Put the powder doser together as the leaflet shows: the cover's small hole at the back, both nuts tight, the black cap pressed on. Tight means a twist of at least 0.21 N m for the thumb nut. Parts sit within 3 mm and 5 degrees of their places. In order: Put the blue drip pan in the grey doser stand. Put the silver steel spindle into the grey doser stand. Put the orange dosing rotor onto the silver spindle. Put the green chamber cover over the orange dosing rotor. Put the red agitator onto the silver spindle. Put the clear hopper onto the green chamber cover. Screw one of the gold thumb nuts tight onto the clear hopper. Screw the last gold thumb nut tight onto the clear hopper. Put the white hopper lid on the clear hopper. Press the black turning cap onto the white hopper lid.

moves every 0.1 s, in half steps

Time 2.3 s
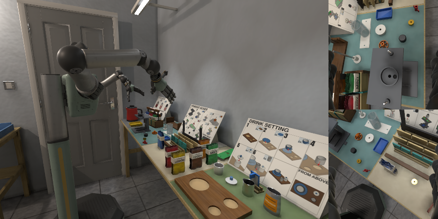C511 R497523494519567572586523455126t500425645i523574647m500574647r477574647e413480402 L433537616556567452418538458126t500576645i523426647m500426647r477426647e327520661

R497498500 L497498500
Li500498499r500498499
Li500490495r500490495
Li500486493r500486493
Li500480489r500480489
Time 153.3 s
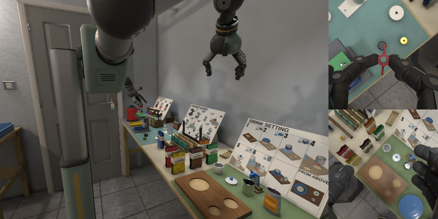C511 R554492396522577560594500467079t500451645i523547646m500547647r477548647e482470318 L447549584549586489471505405008t500514644i523421645m500488645r477422645e358435573

L473426587497490500500
L468448598500490500500
L465474608500490500500
L463498612498488501500
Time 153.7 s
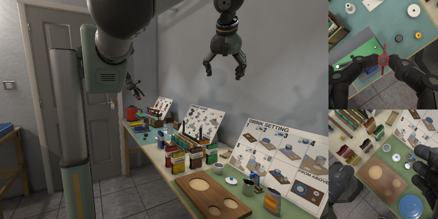C511 R554492396522577560594500467079t500451645i523547646m500547647r477548647e482470318 L440538605550586492478504403008t500514644i523421645m500488645r477422645e356431569

L466514605500488500500
L471522586500492500500
L480522560500494500500
L487512529
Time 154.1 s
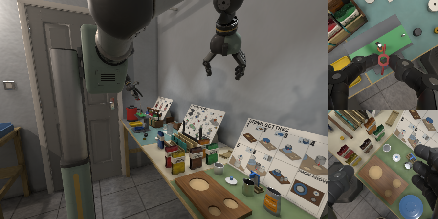C511 R554492396521577560594500467079t500451645i523547646m500547647r477548647e482470318 L435542624550586494484503401008t500514644i523421645m500488645r477422645e359437575

hold
hold
L500498497
L503500498501498502500
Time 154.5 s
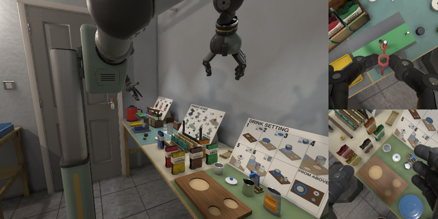C511 R553492396522577560594500467079t500451645i523547646m500547647r477548647e482470318 L434542625550586495485503401008t500514644i523421645m500488645r477422645e359437575

L516502495
L533504491
L533508491e514508512
L522510493503500500500
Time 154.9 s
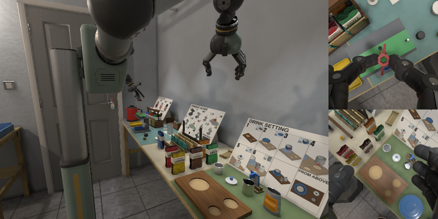C511 R554492396522577560594500467079t500451645i523547646m500547647r477548647e482470318 L440543624549587496486503401008t500514644i523421645m500488645r477422645e361439577

L509510496
L500510497
L496512498
L497512500
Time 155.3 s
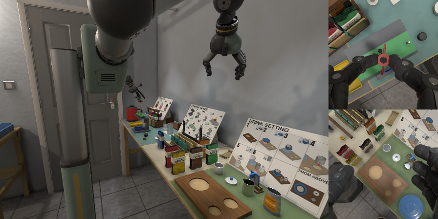C511 R554492396522577560594500467079t500451645i523547646m500547647r477548647e482470318 L441546624549587497486504401008t500514644i523421645m500488645r477422645e362440578

L499512498
L499510498
L499506498
hold
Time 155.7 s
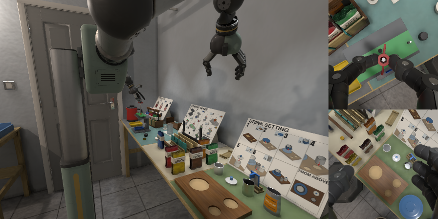C511 R554492396522577560594500467079t500451645i523547646m500547647r477548647e482470318 L441549624549587497486504401008t500514644i523421645m500488645r477422645e362442579

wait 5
L498498497
hold
hold
hold
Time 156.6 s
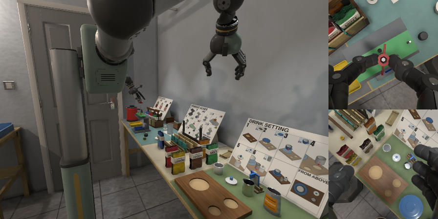C511 R554492396522577560594500467079t500451645i523547646m500547647r477548647e482470318 L441549624549587497486504401008t500514644i523421645m500488645r477422645e362442578

L499514498
L499532498
L499554498
L498566501
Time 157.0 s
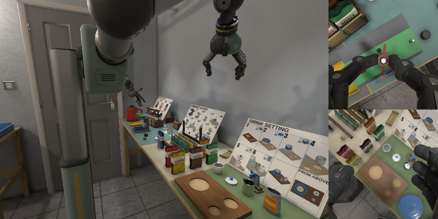C511 R554492396522577560594500467079t500451645i523547646m500547647r477548647e482470318 L441557624549587496485504401008t500514644i523421645m500488645r477422645e363446581

L497574500
L497568500500500500500
L497548500
L496528498500500500500
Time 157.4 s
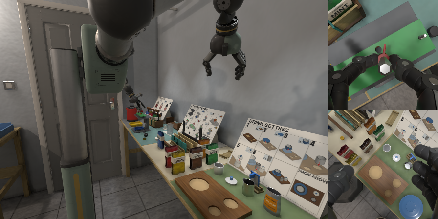C511 R554492396521577560594500467079t500451645i523547646m500547647r477548647e482470318 L441570624549587496485504401008t500514644i523421645m500488645r477422645e366455584

L498516497
L498514497
L499508498
hold
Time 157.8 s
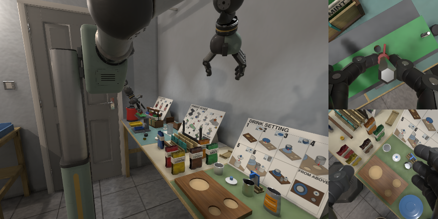C511 R554492396522577560594500467079t500451645i523547646m500547647r477548647e482470318 L441573624549587496485504401008t500514644i523421645m500488645r477422645e367457585

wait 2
Lt500495498m500509496
Lt500499500m500501500
Lt500501500m500499500
hold
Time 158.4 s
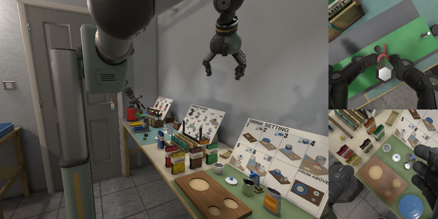C511 R554492396522577560594500467079t500451645i523547646m500547647r477548647e482470318 L441573624549587496485504401011t500515645i523421645m500487646r477422645e367457585

Lt500501500m500500499
Lt500501500i500498499m500499500r500498499
Lt500506500i500496498m500495500r500495498
Lt500510500i500486492m500490501r500486493
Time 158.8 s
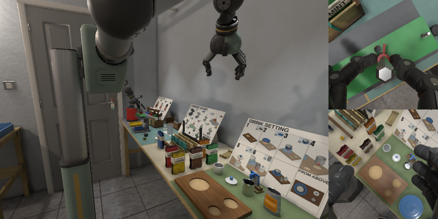C511 R554492396522577560594500467079t500451645i523547646m500547647r477548647e482470317 L441573624549587496485504401015t500517645i523420644m500485646r477421644e367457585

Lt500512500i500486492m500488500r500484491
Li500487491m500490500r500487491
Li500489491m500494500r500489491
Li500491493r500492494
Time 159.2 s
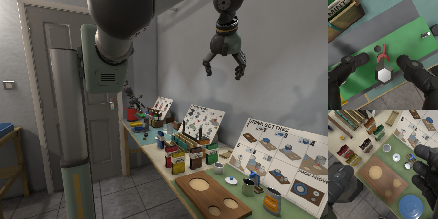C511 R554492396522577560594500467079t500451645i523547646m500547647r477548647e482470318 L441573624549587496485504401038t500528645i523404634m500473646r477404634e367457585

Lr500496497
Lr500497498
L494486499
L484466499
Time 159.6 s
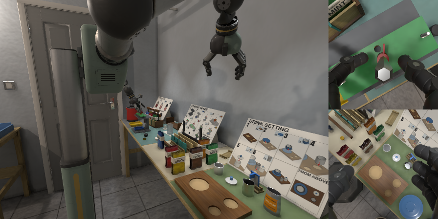C511 R554492396522577560594500467079t500451645i523547646m500547647r477548647e482470317 L441572624549587496485504401039t500529645i523398630m500472646r477398630e366457584

L473444500
L460428502i500500499
L452420503
L445416503i500499499
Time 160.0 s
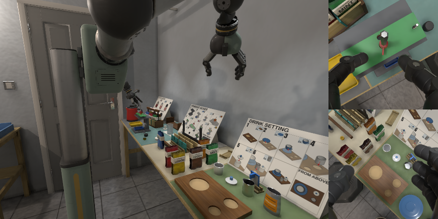C511 R554492396522577560594500467079t500451645i523547646m500547647r477548647e482470318 L433558625549587496485504401039t500529645i523400631m500472646r477398629e362444579

L455432503
L477468499i500497498
Li500497497
Li500498498
